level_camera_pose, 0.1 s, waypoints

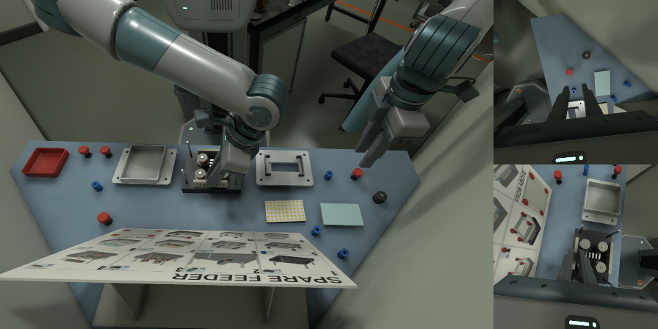R -71 510 307, -41 91 0, 1 0 100, 14. L 279 451 334, 0 100 0, -1 0 -100, 32. Base. Camera 578, 2 83 56, 100 -2 0
R482628327459591500501500600014 L570613334500600500499500400032 B500500500

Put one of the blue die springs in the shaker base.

R469616328459591500501500600014 L563615324500600500499500400032 B501500500
